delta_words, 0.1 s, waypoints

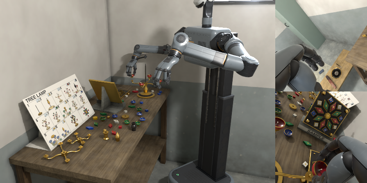R -61 624 2189, 0 100 0, -66 0 -75, 31, tips 17 23 123, 26 70 124, 6 72 124, -13 42 57. L 112 384 1178, -3 100 0, 69 2 73, 58, tips 17 -10 123, 27 -84 124, 6 -84 124, -13 -40 66. Base. Camera 810, -1 34 94, 100 2 0

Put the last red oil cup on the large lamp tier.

R right 2 down 12 away 1 close 15t501518496i499492498m500490497r500499501 L near 1 ccw 1 close 1t499500500i500500500m500499500r500500500 B500500500
